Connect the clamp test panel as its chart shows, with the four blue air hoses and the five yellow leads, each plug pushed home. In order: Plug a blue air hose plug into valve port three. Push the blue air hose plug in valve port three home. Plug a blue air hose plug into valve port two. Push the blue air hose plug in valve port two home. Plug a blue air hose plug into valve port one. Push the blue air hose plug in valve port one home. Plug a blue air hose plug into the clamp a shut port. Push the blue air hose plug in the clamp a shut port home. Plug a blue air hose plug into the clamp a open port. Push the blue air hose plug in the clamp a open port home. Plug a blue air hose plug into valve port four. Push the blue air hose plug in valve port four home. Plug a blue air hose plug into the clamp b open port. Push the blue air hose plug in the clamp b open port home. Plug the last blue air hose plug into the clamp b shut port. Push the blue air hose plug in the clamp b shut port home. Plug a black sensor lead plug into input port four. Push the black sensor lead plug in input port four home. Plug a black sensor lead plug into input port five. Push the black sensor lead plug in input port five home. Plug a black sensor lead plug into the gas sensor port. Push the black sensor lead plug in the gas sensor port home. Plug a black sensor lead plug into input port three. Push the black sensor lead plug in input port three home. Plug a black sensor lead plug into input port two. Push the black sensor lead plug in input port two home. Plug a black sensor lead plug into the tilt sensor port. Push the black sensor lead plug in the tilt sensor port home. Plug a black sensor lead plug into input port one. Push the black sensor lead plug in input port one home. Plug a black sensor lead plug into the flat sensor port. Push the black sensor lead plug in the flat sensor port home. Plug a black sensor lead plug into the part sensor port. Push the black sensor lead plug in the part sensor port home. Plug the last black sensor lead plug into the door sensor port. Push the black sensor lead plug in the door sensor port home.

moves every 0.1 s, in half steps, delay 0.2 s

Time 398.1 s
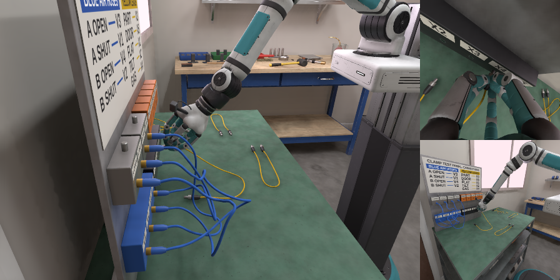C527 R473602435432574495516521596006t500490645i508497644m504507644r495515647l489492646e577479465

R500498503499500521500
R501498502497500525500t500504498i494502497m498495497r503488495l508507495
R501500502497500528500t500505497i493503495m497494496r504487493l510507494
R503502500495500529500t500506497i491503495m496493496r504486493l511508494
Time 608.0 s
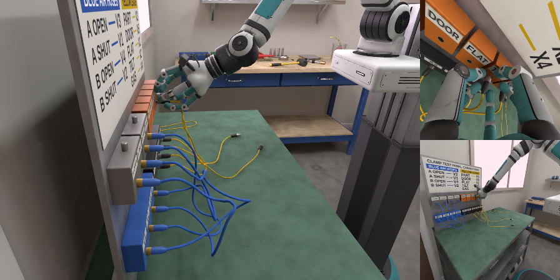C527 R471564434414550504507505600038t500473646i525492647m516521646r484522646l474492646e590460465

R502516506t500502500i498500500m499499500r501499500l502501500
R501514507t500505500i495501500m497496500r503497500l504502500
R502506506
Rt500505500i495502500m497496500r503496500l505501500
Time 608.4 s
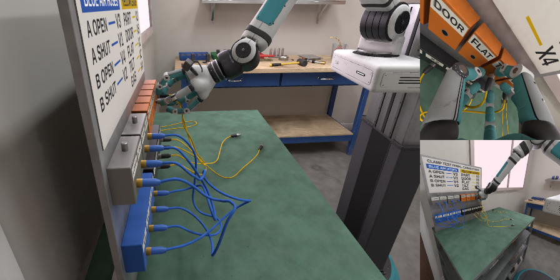C527 R472567435413549502505505600040t500472646i526491647m517523646r483522646l474491646e589461465

Rt500505500i495502500m497496500r503496500l505501500
Rt500505500i495502500m497496500r502496500l505501500
Rt500505500i495502500m497496500r503496500l505502500
Rt500505500i495502500m497496500r503496500l505502500
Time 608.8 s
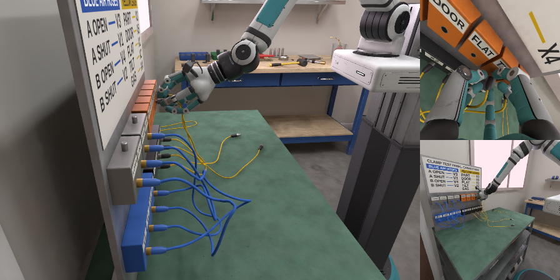C527 R473568435413549502505505600030t500478646i521493647m514519647r487519646l478493647e588461465

Rt500505500i495502500m497496500r503496500l505502500
Rt500505500i494502500m497496500r503496500l505502500
Rt500505500i494502500m497496500r503496500l505502500
Rt500505500i499500499m497496500r500499500l501500500
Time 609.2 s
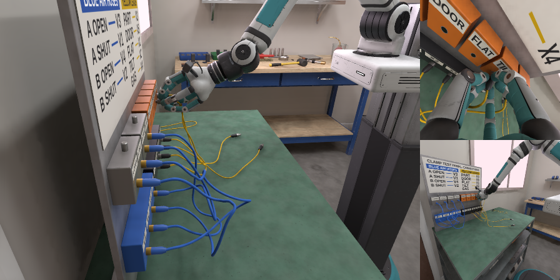C527 R472568435413549502505505600017t500485647i515495647m510514647r490514647l484495647e588461465

Rt500501500m497496500
Rt500501499i497501498m499498499r502497498l503501498
Rt500511494i482506491m491488491r511485491l518506490
R500498503t500521487i470510480m484478480r518475480l530510479
R497500502t500527480i463512469m479471470r522469470l537512469
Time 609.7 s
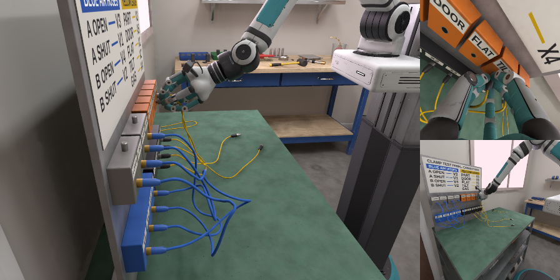C527 R473568435413549502505505600013t500487647i514496647m508511648r490514647l485495648e588461465

R492502503m479471470
R490504503t500525481
R487504505
R484506505t500524482
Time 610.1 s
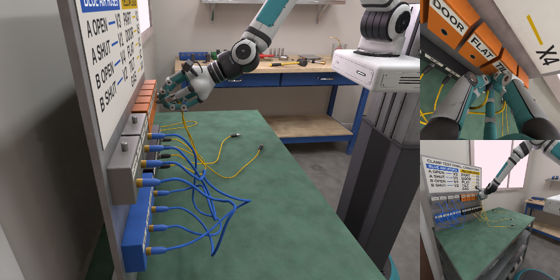C527 R472567435413548502505505600008t500490646i511497647m506510646r492512646l488496646e588462465

R479508506
R477508506
R477510506
R474512505
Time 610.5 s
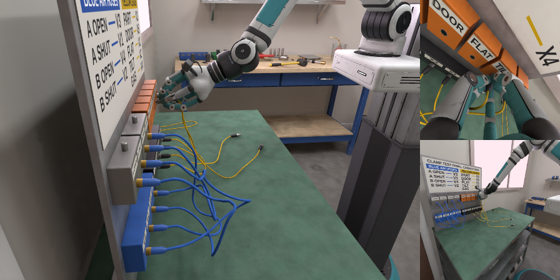C527 R472567435412548501505505600008t500490646i511497647m506510646r492512646l487496646e588462465

R474512505
hold
R477512506
hold
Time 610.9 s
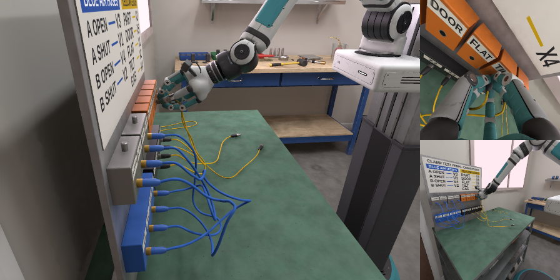C527 R471567435412548501504505600008t500490645i511497646m506510646r492512647l487496646e587463465

hold
R482510506
R488506504
R492504503
R497500502
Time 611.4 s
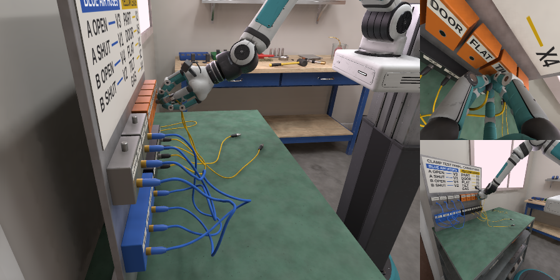C527 R471567434412548501504506600008t500490645i511497646m506510646r492512647l487496646e587463465

R498500504
R498500504502500499500t500519487i471508478m484477480r517476479l528509479
Rt500507496i489503494m494491494r506491494l511503494
Rt500499500i501500500m500501500r500500501l500501500
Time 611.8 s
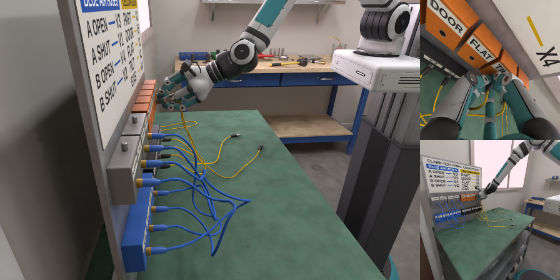C527 R471567434412548501505505600008t500490646i511497647m506510646r492512647l487496646e588462465

Rr500501500l499500500
Rm500500499
Rt500499499i501499500m500500499r500500499l500500499
Rt500497500i503499500m502502500r499501499l498499499
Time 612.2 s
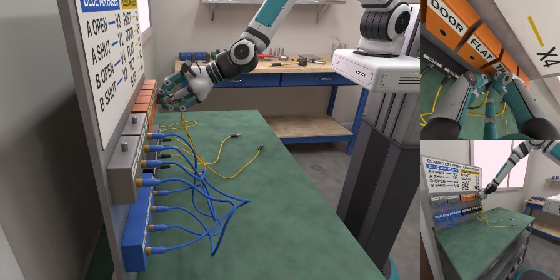C527 R471567434413548502505505600012t500488646i512497647m507512646r490514648l485495648e588462465

Rt500492500i509496500m505505500r496504499l495498499
Rt500491501i510496500m507506500r496505499l494498499
Rt500494501i507497500m504504501r497503500l496498500
Ri502499500r500501500l498499500
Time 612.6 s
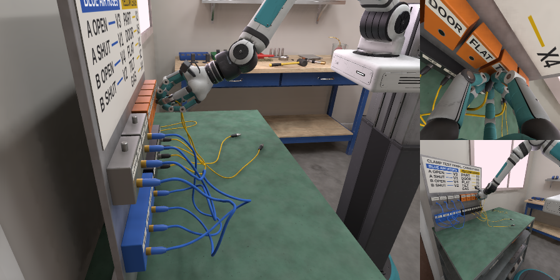C527 R471567435413549502505505600019t500483646i516495646m509514646r489516647l482494646e588462465

Rr501499500
R504498502t500498500i501499500m501501500r500501500l498500500
R510494503t500494500i505498500m503504500r497504500l495499500
R515492503
hold
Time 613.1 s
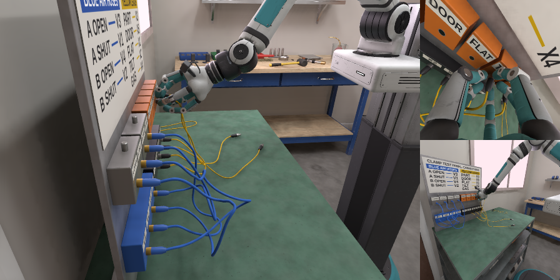C527 R471567435413549502505505600027t500479647i521494646m512518647r487518646l479493646e588462465

R505496503
Rm501501500
hold
hold
R500500503
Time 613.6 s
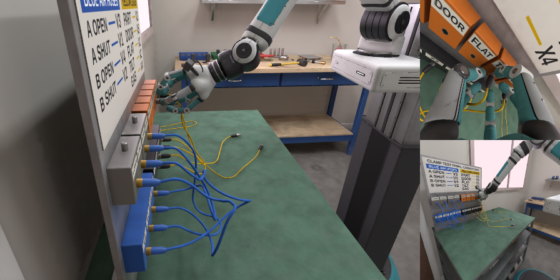C527 R473567435413549502505505600037t500473647i526492646m515522647r484522647l475492646e589461465

R500504503t500502500i499500500m499498500r501499500l501500500
R500504503t500505500i496501500m497495500r503496500l504501500
R500500503t500505500
Rt500505500i496502500m496495500r503496500l504501500
Rt500505500i496502500m496495500r503496500l504501500
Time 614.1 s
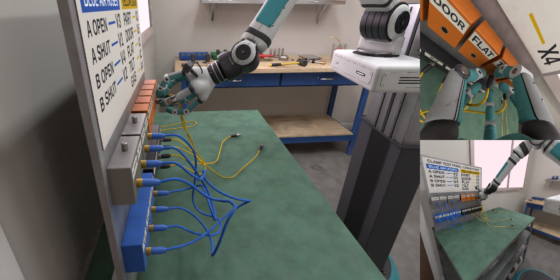C527 R472568435413549502505505600035t500475647i525492646m515520647r485521647l475492646e588462465

Rt500505500i496502500m496495500r503496500l504501500
Rt500505500i495501500m496495499r503496500l504501500
Rt500506500i495501500m496495499r503495500l504501500
Rt500505500i495501500m496495500r503495500l504502500
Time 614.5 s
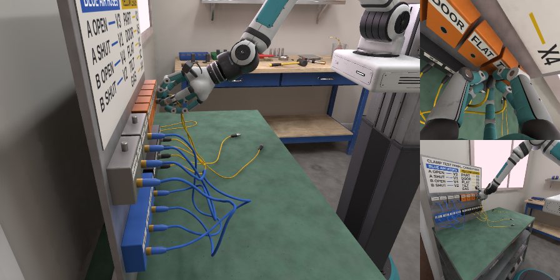C527 R472568435413549502505505600022t500481647i520494647m511515647r489516647l480493646e588462465

Rt500506500i495502500m497496500r503495500l504502500
Rt500501500i495502500m500500499r504495500l505502500
Ri495502500r501499499l505501500
Rt500508496i493502496m494491495r506492494l507502496
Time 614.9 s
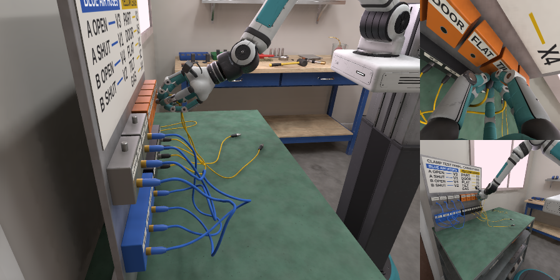C527 R472568435413549502505505600012t500486648i515495647m508511648r491512648l484495647e588462465

Rt500518489i479507485m485479485r514480483l520506486
Rt500526482i468510473m479471474r521470472l531510474
Rt500528480i466511470m478469469r523469468l534511471
Rl533511471
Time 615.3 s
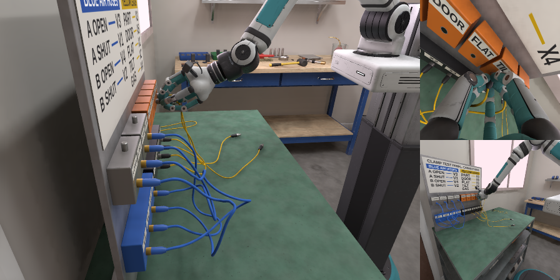C527 R472568435413549502505505600009t500488647i513496647m507510647r492511647l486496647e588462465

R502500503r522470469l532512472
R500502503m479470470
R495502504
R492502503
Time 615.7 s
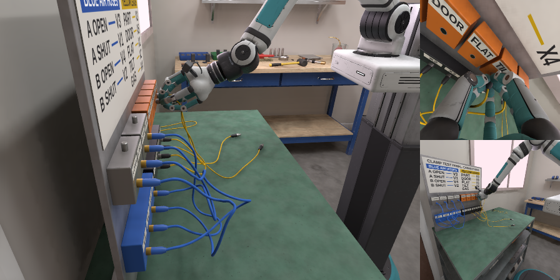C527 R472567435412548502505505600007t500488647i512496646m506509646r493510647l487496646e588462465

R490504503
R485504504
R484506505
R484508505
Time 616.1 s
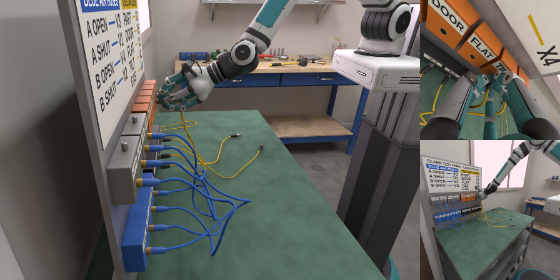C527 R472567435412548502504505600007t500489646i512496646m506509646r493510647l487496646e588462465

R482508506m479469469l533510472
R481510505
R479510506
R479512506
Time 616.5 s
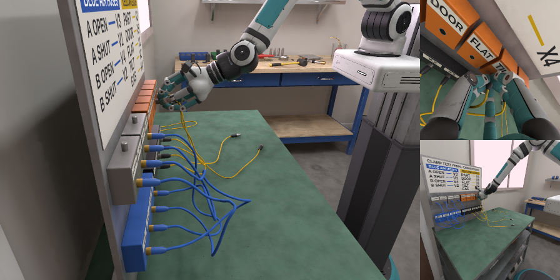C527 R471567435412548501504505600007t500489646i512496646m506509646r492510647l487496646e587463465

hold
hold
R487508505
R492504506
R497502505
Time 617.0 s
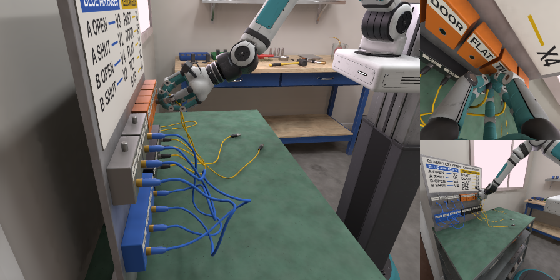C527 R471568435412547501504505600007t500489646i512496645m506509646r492510647l487496646e587463465

R501500504
R501498504
Rt500521486i474508480m483476478r518476478l526509480
Rt500508496i490503494m494491494r507491494l510503494
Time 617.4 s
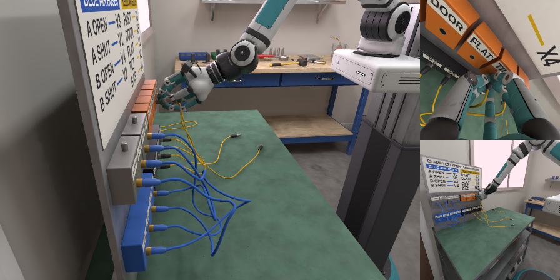C527 R471567435412548501504505600007t500489647i512496646m506509646r492510647l487495646e588462465

Rt500499500i501500500m499500500r499500500l499500500
R501500504m500501500
Ri501500500r500500499
R501498504t500500499m500500499r500500499l500500499
